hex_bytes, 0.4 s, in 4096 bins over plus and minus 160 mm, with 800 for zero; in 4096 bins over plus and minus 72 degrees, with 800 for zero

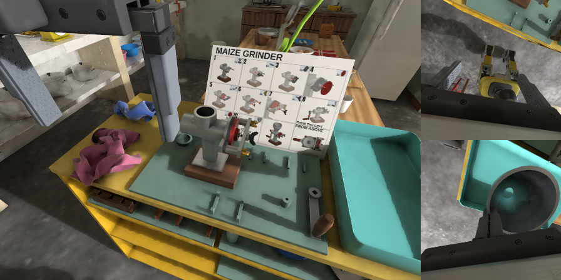R 465 236 189, -1 100 6, -26 -6 96, 2. L -94 102 143, 0 100 0, 98 0 -18, 110. Base. Camera 471, 0 67 74, 100 0 0

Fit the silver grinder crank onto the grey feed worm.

80080A7FB800800800FEF8008008008008008000007FF80071E
